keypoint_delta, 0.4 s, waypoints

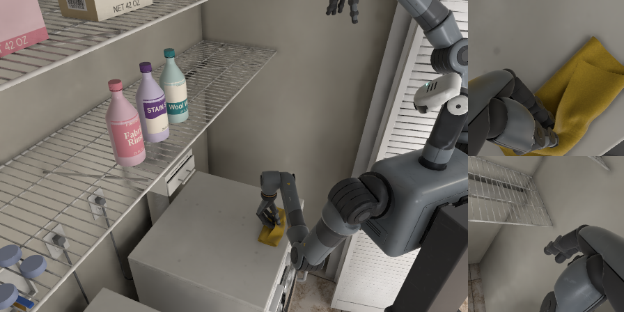R 350 264 1144, 0 100 0, -38 0 92, 96, tips 17 -13 122, 29 106 124, 6 107 125, -18 107 121. L 185 1071 1010, 54 77 -35, 70 -64 -32, 0, tips 16 -38 125, 24 -51 125, 6 -50 126, -13 -47 121. Camera 1955, 0 58 81, 100 -1 0

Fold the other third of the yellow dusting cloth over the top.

R500500500 L483492497495515528492512525t502483494i499509497m500505497r500500500
